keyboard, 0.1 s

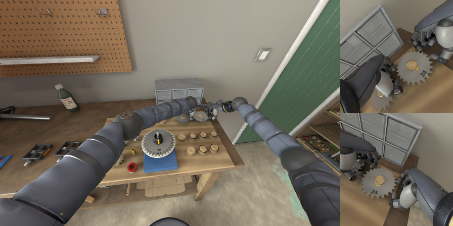R 255 523 562, -35 94 -4, -19 -3 98, 16, tips 17 25 106, 17 69 107, 6 43 74, -10 40 66, -22 39 60. L 144 521 556, 11 99 2, -9 3 -100, 16, tips 17 -25 106, 17 -69 108, 6 -44 75, -10 -40 66, -22 -39 60. Base. Camera 542, 0 66 75, 100 0 0

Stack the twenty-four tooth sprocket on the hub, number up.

R> f2 L> f1 x1
